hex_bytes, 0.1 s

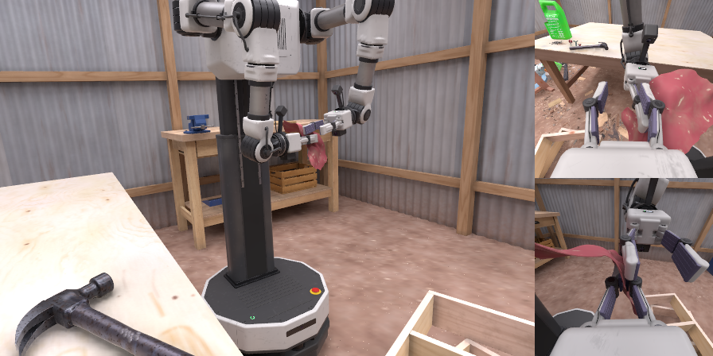R 131 105 989, 76 0 66, 65 -9 -75, 2. L 135 73 942, -74 18 -64, -66 0 76, 52. Camera 1035, -1 22 98, 100 6 0

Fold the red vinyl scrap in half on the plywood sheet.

800800800800800800FB27FE85C7FE800800800762
